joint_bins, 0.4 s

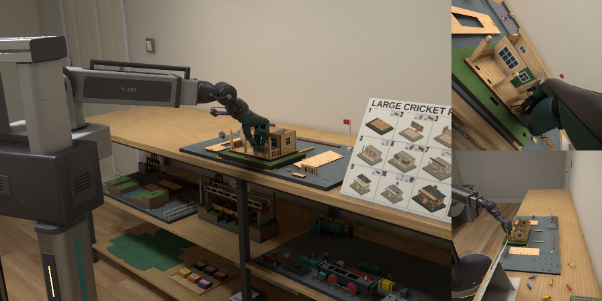R joints 44 81 39 5 -41 -32, 510 -430 83, -8 -25 -97, 94 -34 1, 1, tips 15 40 121, 24 55 121, 6 55 123, -8 29 65, -17 31 57. Torso joints 715. Base. Camera -1060 -1054 550, 87 41 -27, 42 -91 -5

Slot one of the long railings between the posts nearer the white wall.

127 128 129 127 129 129 0 128 128 128 128 128 128 128 128 128 128 128 128 128 128 128 128 128 128 128
